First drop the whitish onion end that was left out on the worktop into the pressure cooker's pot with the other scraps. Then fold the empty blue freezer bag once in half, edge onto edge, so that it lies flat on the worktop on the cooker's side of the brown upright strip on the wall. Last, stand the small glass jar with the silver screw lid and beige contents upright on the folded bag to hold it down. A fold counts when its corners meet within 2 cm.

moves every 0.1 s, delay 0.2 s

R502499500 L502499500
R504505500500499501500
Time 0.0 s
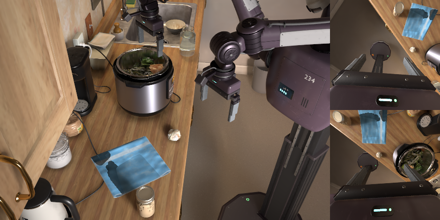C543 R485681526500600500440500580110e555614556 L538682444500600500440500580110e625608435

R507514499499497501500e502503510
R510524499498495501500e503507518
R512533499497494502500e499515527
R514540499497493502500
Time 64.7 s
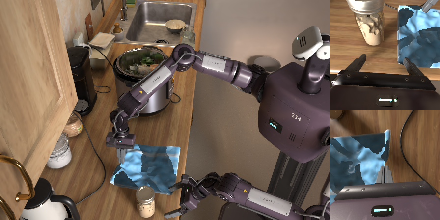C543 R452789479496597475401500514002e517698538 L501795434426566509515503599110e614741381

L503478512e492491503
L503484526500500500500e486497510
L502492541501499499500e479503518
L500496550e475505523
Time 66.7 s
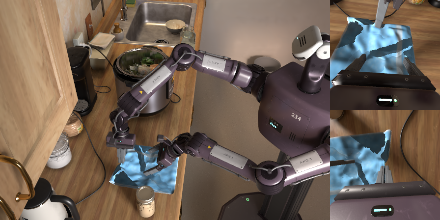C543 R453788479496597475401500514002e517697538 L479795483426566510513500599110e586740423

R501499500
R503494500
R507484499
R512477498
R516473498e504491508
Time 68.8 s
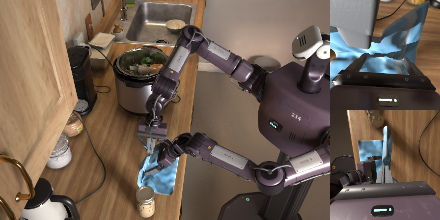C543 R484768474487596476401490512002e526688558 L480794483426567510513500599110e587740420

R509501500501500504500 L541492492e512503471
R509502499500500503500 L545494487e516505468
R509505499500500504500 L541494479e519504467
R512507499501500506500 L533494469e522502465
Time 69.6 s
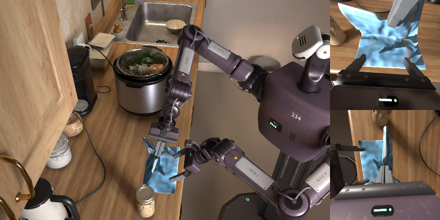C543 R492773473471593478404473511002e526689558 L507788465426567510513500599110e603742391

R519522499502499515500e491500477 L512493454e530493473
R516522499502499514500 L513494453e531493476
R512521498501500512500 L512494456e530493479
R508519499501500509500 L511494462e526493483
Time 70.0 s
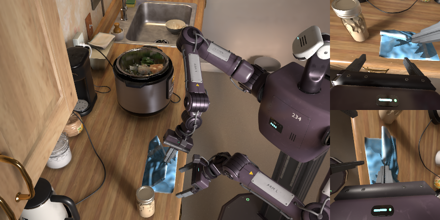C543 R501782472452585480413453510002e523688549 L513785444426567510513500599110e617738379

R506516500501500507500 L509495470
R505514501500500507500 L507496479
R504509500500500505500 L504497487
R503504500 L502499495
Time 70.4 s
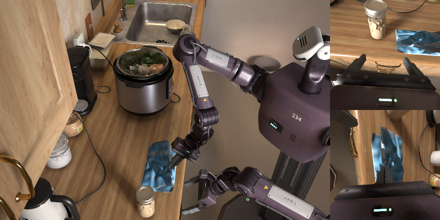C543 R504790472440578481420441509002e520690537 L516783429426567510513500599110e627736372

hold
hold
hold
hold
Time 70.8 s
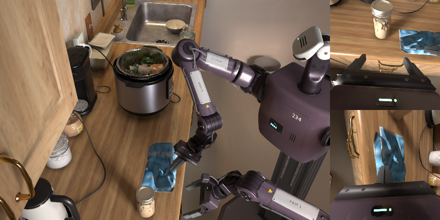C543 R504792472438576481422439509002e519690535 L517782427426567510513500599110e628736372

R501499500500500500512
hold
hold
hold
R502498500
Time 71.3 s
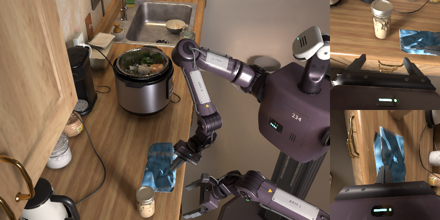C543 R504792472438577481421439509011e519690535 L517783427426567510513500599110e628736372

R509496499
R516493498500500501510
R515484498
R508475499500500499513
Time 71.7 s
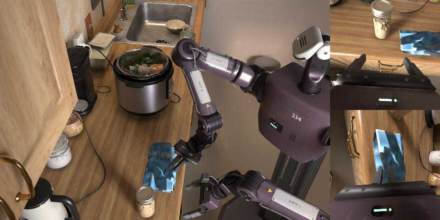C543 R507791472438576481421439509021e520689532 L517783427426567510513500599110e628736372

R500473501500500495500
R494475503499501491510
R490482503498501487500
R489488503498501483511
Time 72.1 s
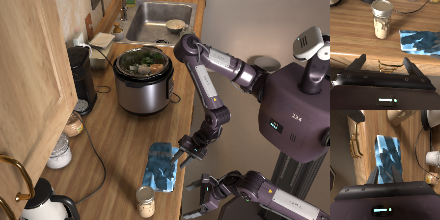C543 R509781471442579481419442509044e523684542 L517782426426567510513500599110e628736372

R488491503498501482500
R488492503498501482508
R489492503498501484500
R490492503498501486504
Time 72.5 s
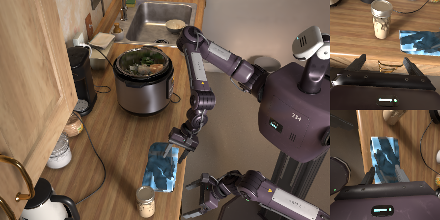C543 R503776473463591479407465512065e526689558 L517782427426567510513500599110e628736372

R493494502498501489500
R496495501499501493500
R499497500500500497500
hold
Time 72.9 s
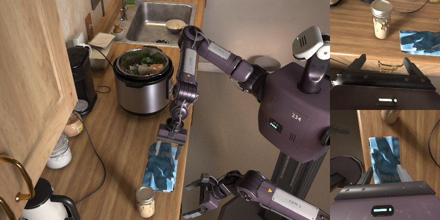C543 R499773474481595476402484514070e526691561 L517783427426567510513500599110e628736372

R502499500500500500500
hold
L500499501
L494500505
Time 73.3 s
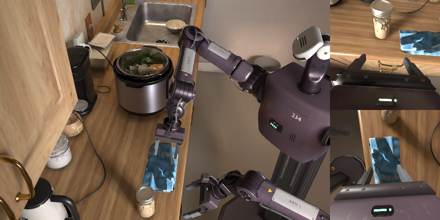C543 R498773474483596476402486514070e526691561 L517782427426567510513500599110e628736372

L487500510499500500500
L479500515498501500500
R500501500500500500490 L473501519
R497510498500500497500 L470503520498501501500e469500520
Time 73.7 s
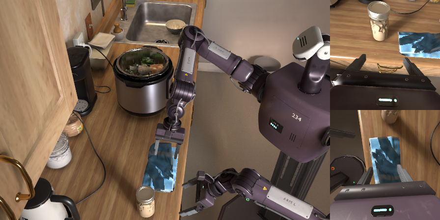C543 R498773474483596477402486514070e526691561 L511783431426567509514501599110e621737376

R493519496499500494476 L471506518e472500520
R490525495499500492500 L479511511e480502516
R490527496499500491482e492503483 L487514504
R494524498499500494500e495498485 L495514500
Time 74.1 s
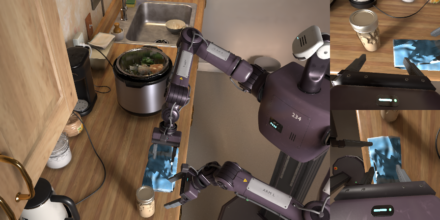C543 R495781473491597476401494514049e524693558 L498786439426567509514503599110e609737384

R498520501e497498490 L500514500
R501518504e497502495 L503513501
R502517507500500500504 L502511500
R502513511 L501506499
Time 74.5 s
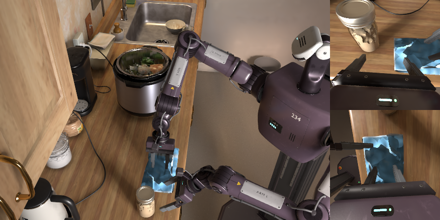C543 R493791473496597475401500514045e522693554 L497793439426567509514503599110e608739385

R503508514500500500509 L501502500
R504503516 L502500500
R504500518500501501504
R504499519
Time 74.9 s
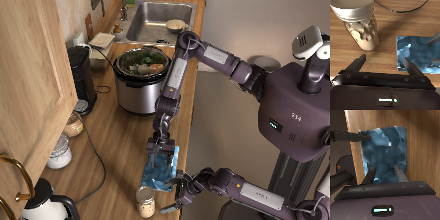C543 R494795478497597475401500514054e523695558 L496794439426567509514503599110e609740385

R504500518500500500505
R504500518
R504500517501500500507
R504500517
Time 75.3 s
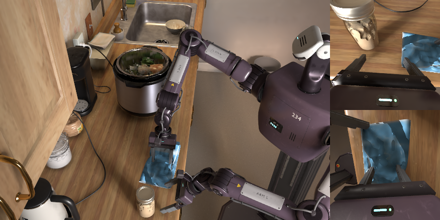C543 R495795486496597474401500515063e527698567 L497794439426567509514503599110e609740385

R504500516500500500507
R504500515
R504500515500500500507
R504500516
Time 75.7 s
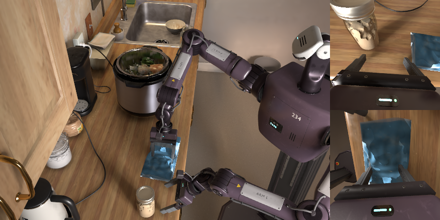C543 R496795493496597474401500514076e531702574 L497795439426567509514503599110e609740385

R504500515501500500503
R503501512
R503503509
R502502505500500500500
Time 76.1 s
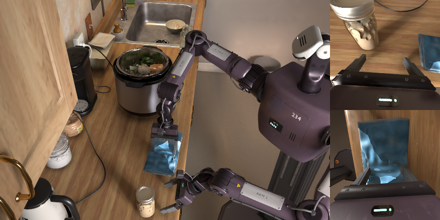C543 R497796500496597475401500514086e534707580 L497795439426567509514503599110e609740385

R502502503
hold
hold
hold
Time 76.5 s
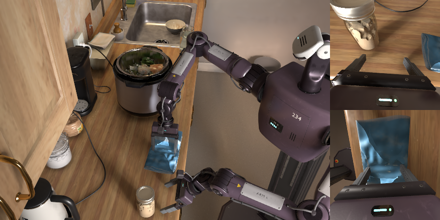C543 R497796501496597475401500514086e535709581 L497795439426567509514503599110e609740385

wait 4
R502501507 L502490503
R503501514 L502481506
R504501516 L502478514
R504501514 L503481523
R503501508 L503488533
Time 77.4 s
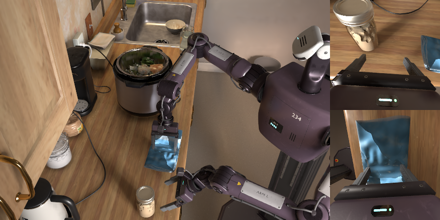C543 R498796504496597475401500514086e538715585 L497790440426567509514503599110e607739386

L503496540e481500520
L503500541
L503500536
L503504526
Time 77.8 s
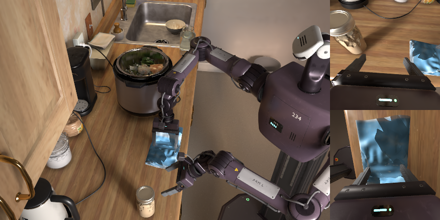C543 R498796507496597475401500514086e540718586 L498786456426567509514503599110e600739394

R502500501 L502509516
R502492500 L501513508
R501484499501500500500 L501514503
R501482499504501499500 L501514501
